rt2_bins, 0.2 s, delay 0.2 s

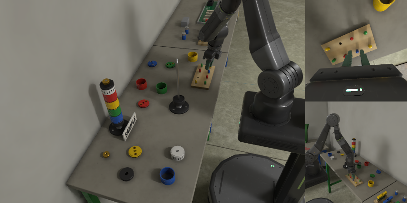R 376 -295 65, 17 -5 -98, -30 -96 0, 25. Base. Camera 200 856 911, 31 -66 -69, -94 -33 -10

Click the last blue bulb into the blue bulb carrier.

0 128 128 128 128 128 128 198 128 128 128
